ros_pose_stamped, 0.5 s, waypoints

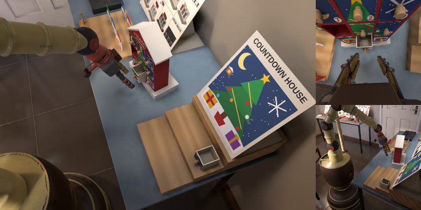R 558 264 869, 38 7 -92, 19 -98 0, 61. Base. Camera 474 -325 1639, 18 48 -86, 94 -35 0
pose: {position: {x: 0.5584, y: 0.2639, z: 0.8694}, orientation: {x: -0.976, y: -0.094, z: -0.196, w: 0.019}}
gripper: {position: 0.0612}
base: {forward: 0.0000, left: 0.0000, turn_left: 0.000}

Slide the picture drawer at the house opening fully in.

pose: {position: {x: 0.5848, y: 0.2422, z: 0.8600}, orientation: {x: -0.977, y: -0.093, z: -0.192, w: 0.019}}
